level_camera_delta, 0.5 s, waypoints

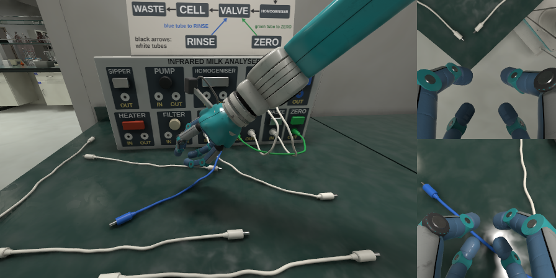R -46 182 310, -71 69 14, 61 51 61, 22, tips 0 -18 123, 18 0 123, 0 18 123, -18 0 123. L -319 -50 137, 0 100 0, 100 0 8, 40, tips 0 27 123, 27 0 123, 0 -27 123, -27 0 123. Base. Head -5 26. Camera 283, 0 44 90, 100 0 0

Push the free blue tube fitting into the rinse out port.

R472511471499464499500t500499500i499500500m500500500r500500500 L500500500500500500501t500500500i500500500m500500500r500500500 B500500500 E499500
